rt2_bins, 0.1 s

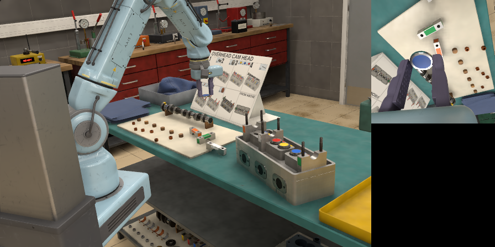R 528 -154 205, 0 0 -100, -68 73 0, 29. Base. Camera -688 -627 535, 87 39 -32, 38 -92 -9

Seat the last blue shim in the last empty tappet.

0 121 114 129 128 128 128 253 128 128 128
